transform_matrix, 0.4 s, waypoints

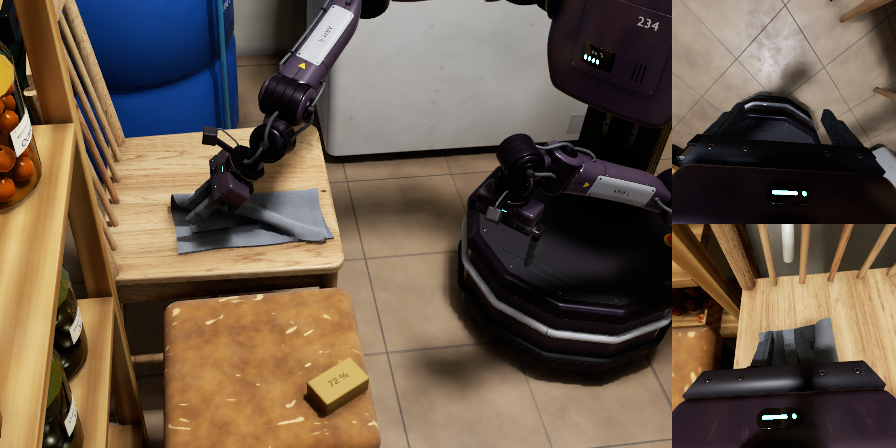R 699 -507 518, 51 -49 -71, -69 -72 0, 28. L 372 -46 462, 0 0 -100, 0 -100 0, 110. Camera 1468 343 1586, -59 -41 -70, -60 80 3
right matrix: 0.509 -0.694 0.508 0.699 -0.489 -0.719 -0.493 -0.507 0.708 0.002 -0.706 0.518; gripper: 0.028
left matrix: 1.000 0.000 -0.002 0.372 0.000 -1.000 0.002 -0.046 -0.002 -0.002 -1.000 0.462; gripper: 0.110

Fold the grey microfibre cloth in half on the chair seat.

right matrix: 0.562 -0.678 0.474 0.698 -0.518 -0.735 -0.437 -0.502 0.645 -0.001 -0.764 0.482
left matrix: 1.000 0.000 -0.001 0.372 0.000 -1.000 0.001 -0.046 -0.001 -0.001 -1.000 0.462
